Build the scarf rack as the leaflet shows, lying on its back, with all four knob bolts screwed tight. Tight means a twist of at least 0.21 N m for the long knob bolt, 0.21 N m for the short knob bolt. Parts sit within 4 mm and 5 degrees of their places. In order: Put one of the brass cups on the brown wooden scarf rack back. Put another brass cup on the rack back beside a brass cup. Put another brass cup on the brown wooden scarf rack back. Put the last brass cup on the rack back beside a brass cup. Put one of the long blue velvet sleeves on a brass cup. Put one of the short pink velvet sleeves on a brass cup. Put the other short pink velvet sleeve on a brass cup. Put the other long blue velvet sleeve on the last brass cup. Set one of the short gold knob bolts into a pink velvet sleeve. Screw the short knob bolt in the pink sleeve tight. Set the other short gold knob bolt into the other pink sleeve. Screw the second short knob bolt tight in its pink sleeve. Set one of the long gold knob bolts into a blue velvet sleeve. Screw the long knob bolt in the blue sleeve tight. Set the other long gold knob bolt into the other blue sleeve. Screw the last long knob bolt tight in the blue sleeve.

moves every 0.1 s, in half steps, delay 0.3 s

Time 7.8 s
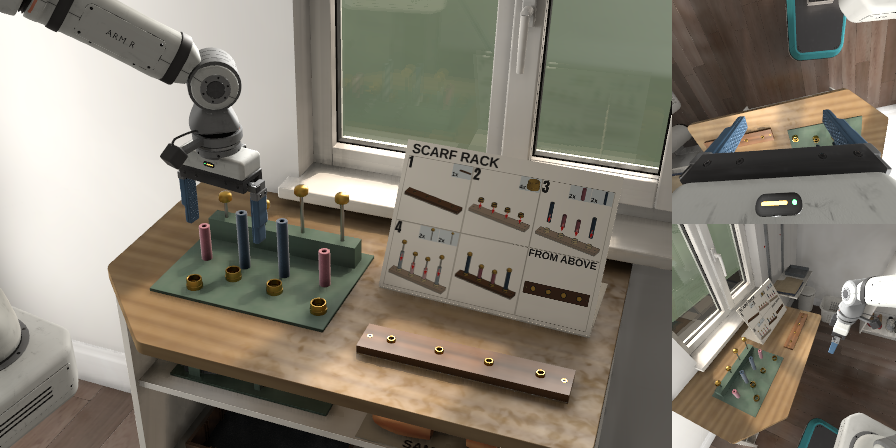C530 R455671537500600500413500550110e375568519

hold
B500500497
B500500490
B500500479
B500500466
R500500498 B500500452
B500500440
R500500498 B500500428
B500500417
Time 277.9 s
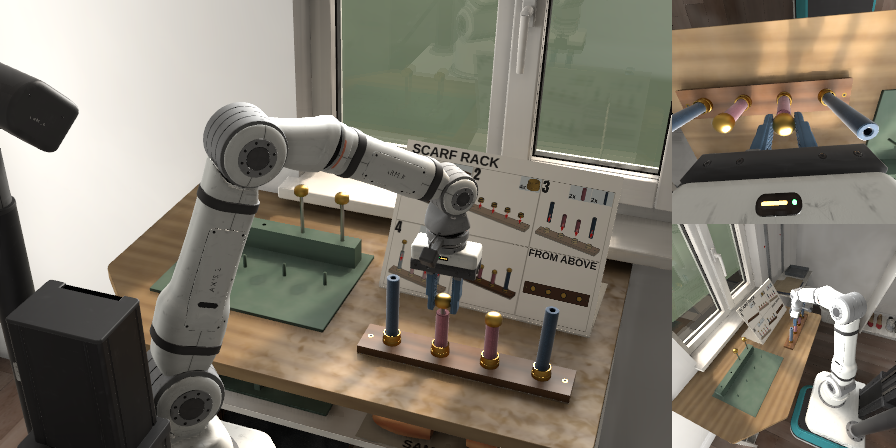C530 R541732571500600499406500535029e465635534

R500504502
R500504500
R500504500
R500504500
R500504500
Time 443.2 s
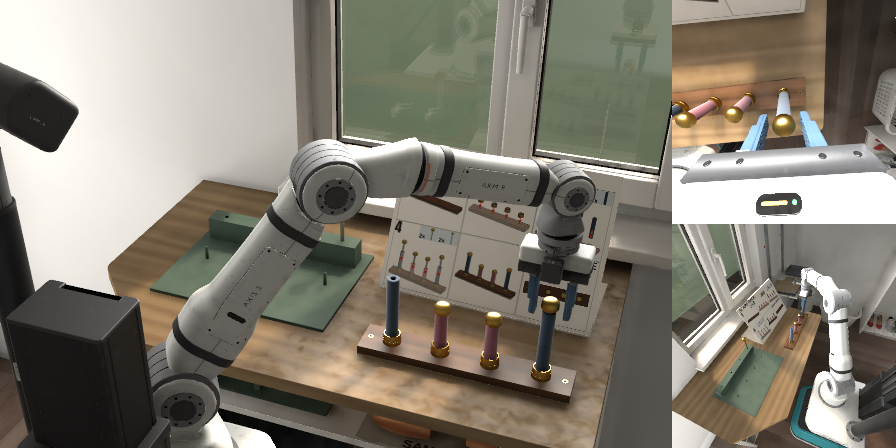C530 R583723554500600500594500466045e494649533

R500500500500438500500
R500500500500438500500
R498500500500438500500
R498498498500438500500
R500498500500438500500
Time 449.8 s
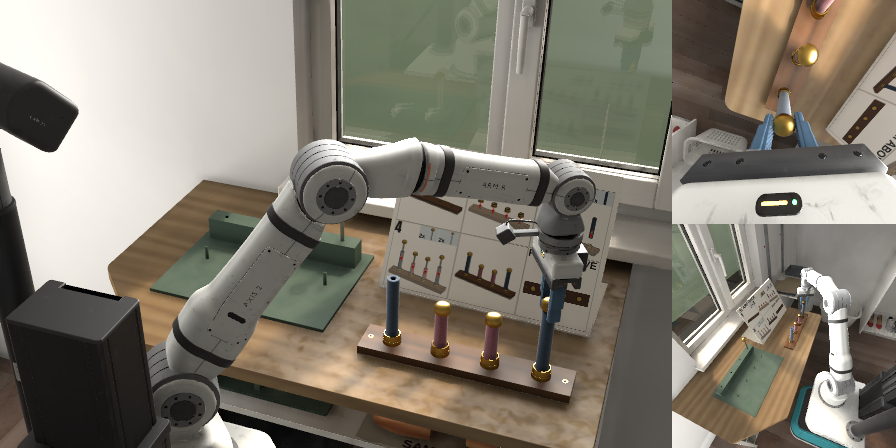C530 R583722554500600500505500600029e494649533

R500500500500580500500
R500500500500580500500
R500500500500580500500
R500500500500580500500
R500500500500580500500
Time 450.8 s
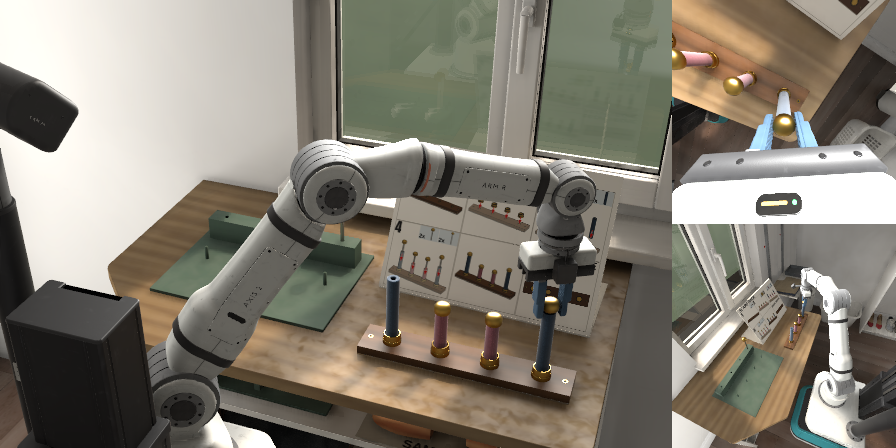C530 R583723554500600500600500509029e494649533

R500500500500580500500
R500500500500562500500
R500500500500530500500
hold
hold
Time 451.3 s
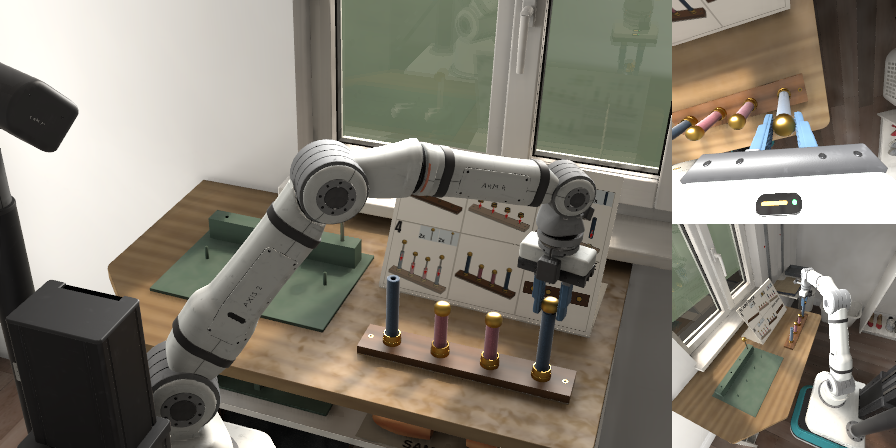C530 R583723554500600500578500438029e494649533

R500500500500500500516
hold
hold
hold
hold
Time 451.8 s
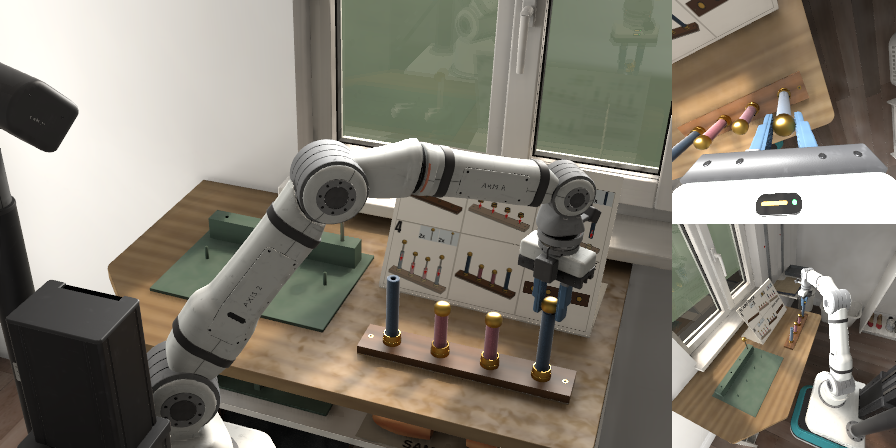C530 R583723554500600500576500435038e494649533

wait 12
R500500500500486500500
R500500500500462500500
R500500500500444500500
R500500500500438500500
R500498500500438500500
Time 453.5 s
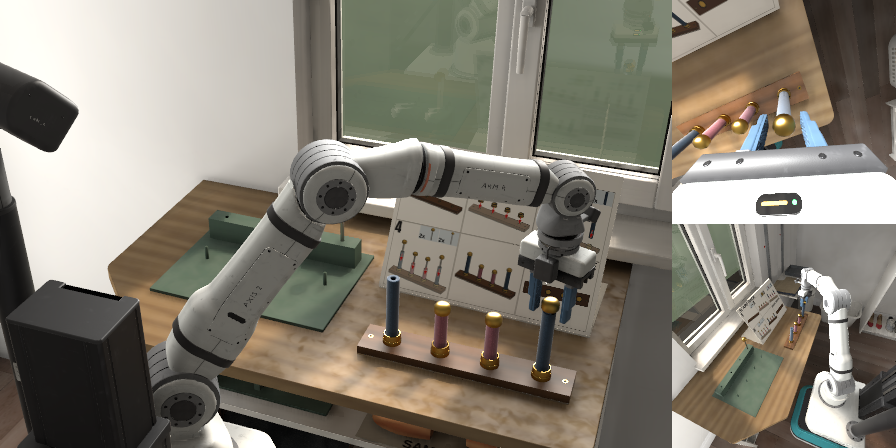C530 R583723554500600500581500441045e494649533

R500498500500438500500
R500500500500438500500
R500500500500438500500
R500500500500438500500
R500500500500438500500
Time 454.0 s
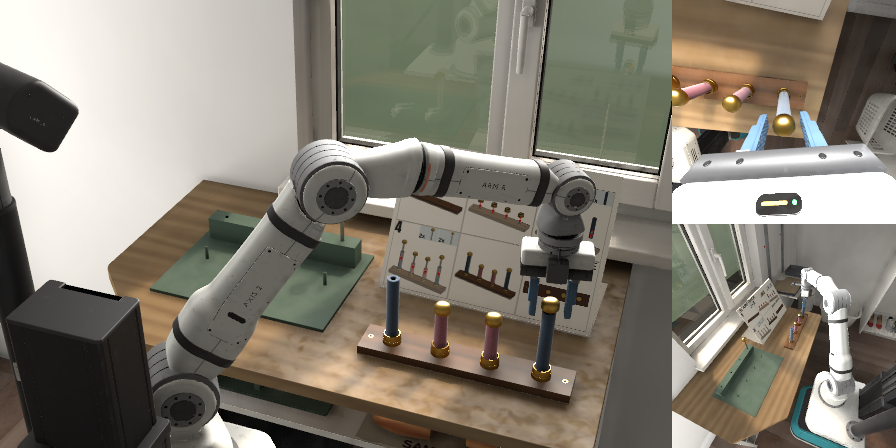C530 R583722554500600500600500495045e494649533

R500500500500438500500
R500500500500440500500
R500500500500440500500
R500498500500438500500
R498498498500438500500
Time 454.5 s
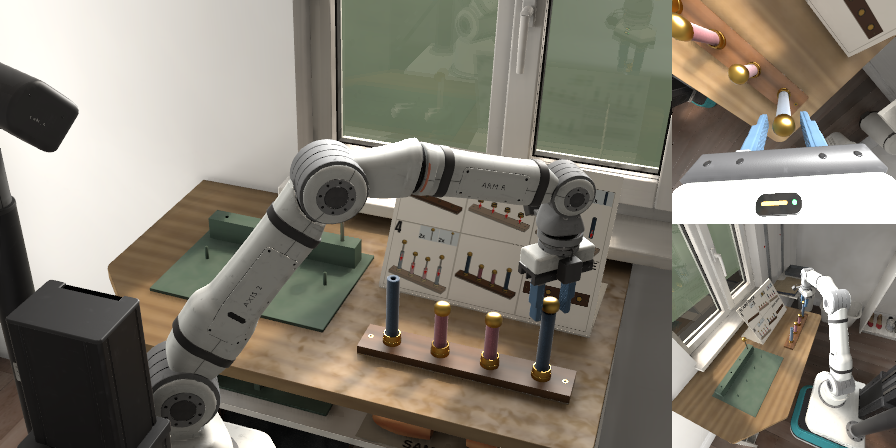C530 R583723554500600500586500551045e494649533

R500500498500438500500
R500500500500438500500
R500500502500438500500
R500500500500438500500
R500500500500438500500
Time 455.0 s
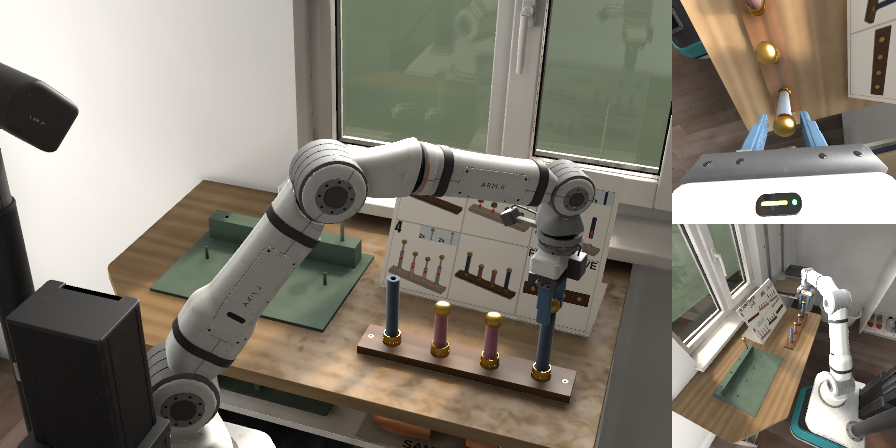C530 R583722554500600500550500587045e494649533

R500500500500438500500
R500498500500438500500
R502500500498440500500
R502500500498440500500
R500500500500438500500
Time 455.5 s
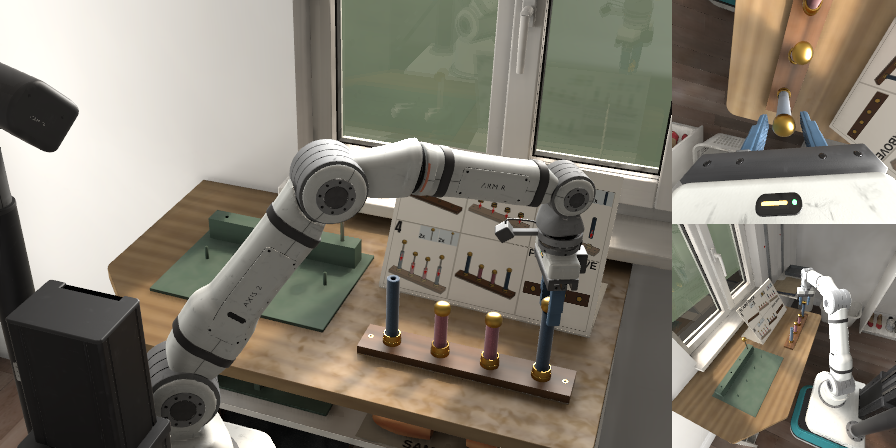C530 R583723554500600500493500600045e494649533

R498500498500438500500
R498500498500438500500
R500500500500452500500
R500498500500478500500
hold
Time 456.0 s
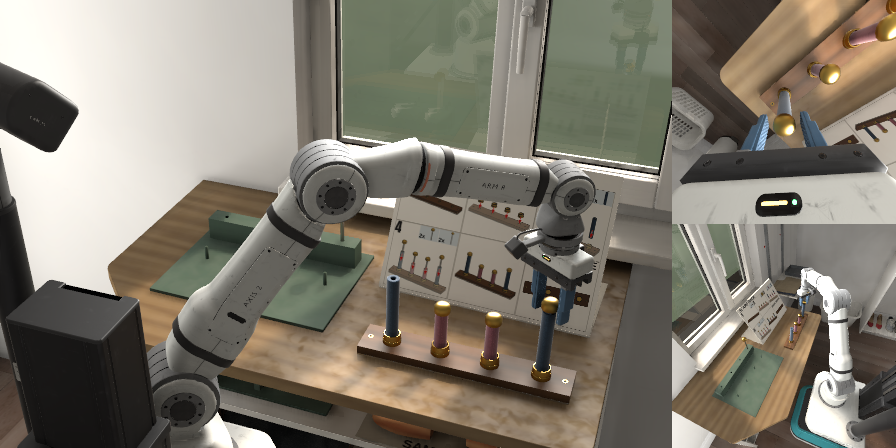C530 R583723554500600500435500576045e494649533

R500500500500500500500
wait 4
R500500500500500500495
hold
hold
R500498500500500500495
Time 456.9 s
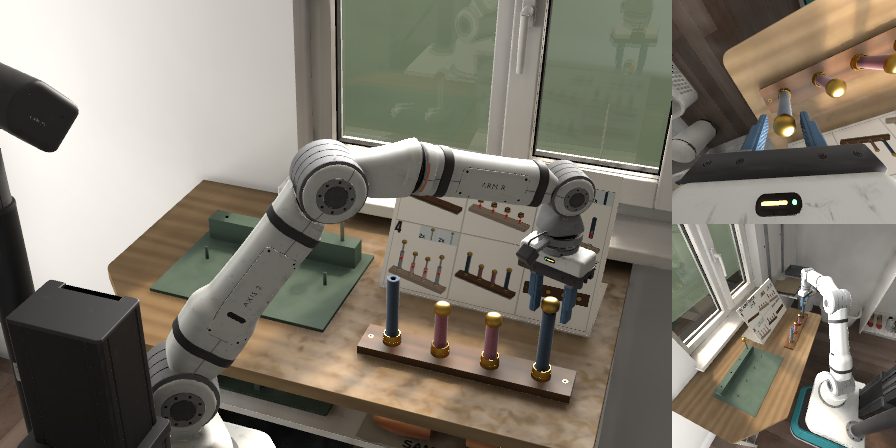C530 R583723554500600500424500565045e494649533

hold
R500500500500500500495
hold
R500500500500500500495
hold
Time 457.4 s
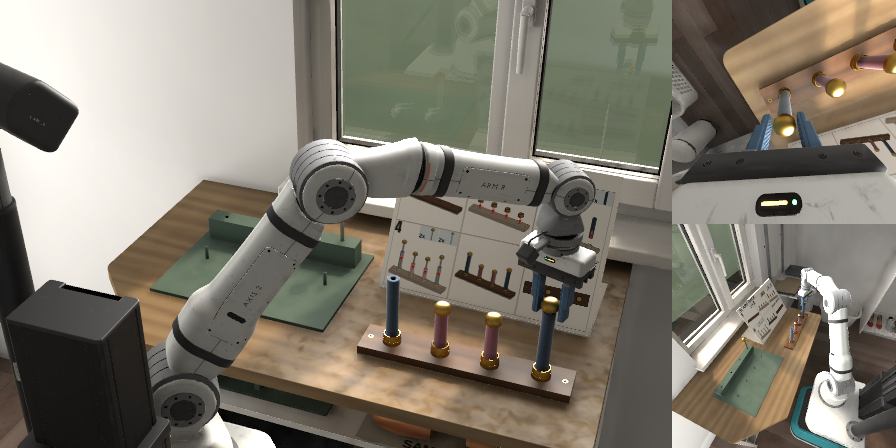C530 R583722554500600500424500565032e494649533

hold
hold
R500500500500500500495
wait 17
R500500500500518500500
R500500500500550500500
R500500500500572500500
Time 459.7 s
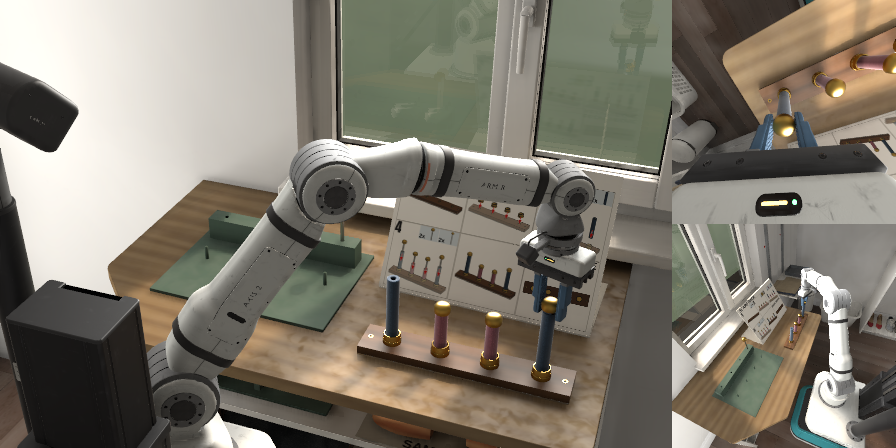C530 R583723554500600500424500565029e494649533

R500500500500578500500
R500500500500580500500
R500500500500580500500
R500500500500580500500
R500500500500580500500
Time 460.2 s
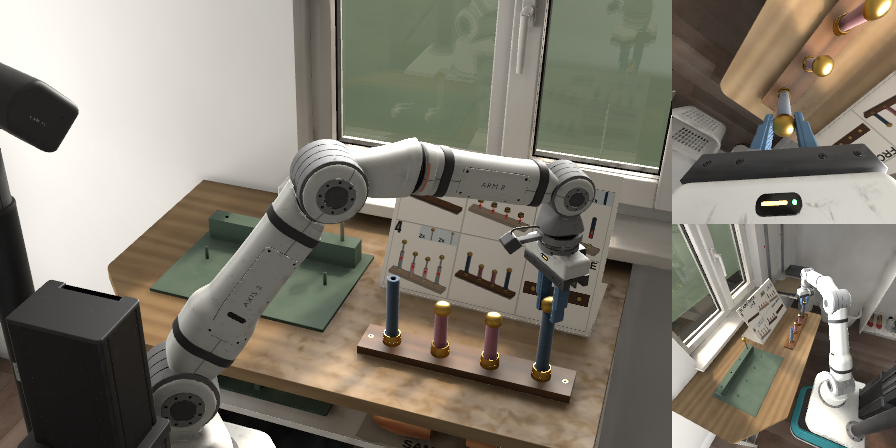C530 R583723554500600500475500597029e494649533

R500500500500580500500
R500500500500580500500
R500500500500580500500
R500500500500580500500
R500500500500580500500
